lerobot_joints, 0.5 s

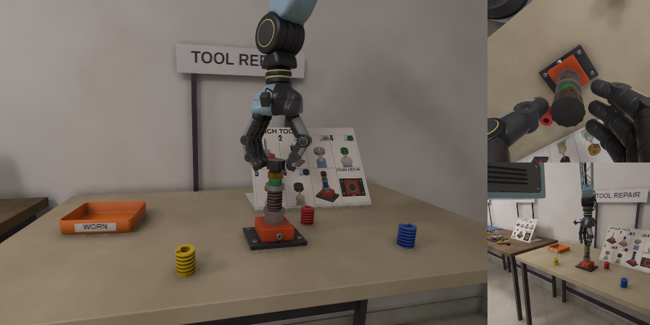R joints -23 63 10 88 -17 31 -28, 692 361 1021, 0 0 -100, 33 94 0, 52, tips 0 -39 176, 30 36 178, 0 37 178, -30 36 178. Torso joints 849. Camera 90 371 1124, 98 11 -18, 11 -99 1
{"j1.pos": -23.1, "j2.pos": 63.4, "j3.pos": 9.7, "j4.pos": 87.6, "j5.pos": -17.4, "j6.pos": 30.8, "j7.pos": -28.2, "grip.pos": 34, "thumb_x.pos": 0.0, "thumb_y.pos": -38.8, "thumb_z.pos": 175.6, "index_x.pos": 30.3, "index_y.pos": 36.4, "index_z.pos": 177.9, "middle_x.pos": 0.0, "middle_y.pos": 36.7, "middle_z.pos": 178.2, "ring_x.pos": -30.3, "ring_y.pos": 35.8, "ring_z.pos": 177.8, "t1.pos": 848.6}

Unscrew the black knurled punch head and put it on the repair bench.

{"j1.pos": -33.0, "j2.pos": 63.0, "j3.pos": -4.7, "j4.pos": 87.7, "j5.pos": 8.1, "j6.pos": 29.7, "j7.pos": 16.8, "grip.pos": 34, "thumb_x.pos": 0.0, "thumb_y.pos": -38.3, "thumb_z.pos": 175.5, "index_x.pos": 30.3, "index_y.pos": 36.1, "index_z.pos": 178.3, "middle_x.pos": 0.0, "middle_y.pos": 36.3, "middle_z.pos": 178.1, "ring_x.pos": -30.3, "ring_y.pos": 36.8, "ring_z.pos": 177.8, "t1.pos": 848.6}
